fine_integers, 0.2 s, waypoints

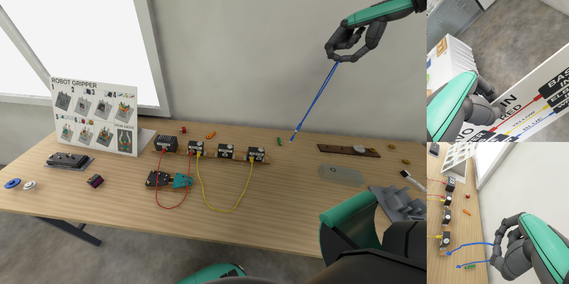R 388 -505 415, 9 1 -100, 88 47 9, 0, tips 19 40 107, 22 52 108, 7 45 63, -10 43 56, -22 42 51. L 104 618 383, -7 -13 -99, -45 -88 15, 0, tips 14 -39 124, 20 -52 126, 4 -52 125, -13 -50 122, -27 -53 109. Base. Camera 111 -38 532, 66 -29 -69, -38 -93 2
38752,-50519,41526,15751,26291,831,0,1902,3950,10704,2192,5177,10786,673,4466,6264,-1012,4254,5590,-2167,4156,5103,10389,61777,38343,29152,-7019,-531,0,1448,-3876,12449,2016,-5160,12589,395,-5171,12472,-1307,-4996,12160,-2727,-5336,10887,0,0,0

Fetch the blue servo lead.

38791,-50031,41736,15732,26275,768,0,1858,4747,10253,2091,4519,10373,674,4446,6327,-1049,4210,5596,-2118,4133,5130,10426,62257,38148,29101,-7008,-524,0,1552,-5909,11646,1954,-3581,11900,432,-4879,12333,-1195,-4675,12024,-2743,-5348,10893,455,2695,-387
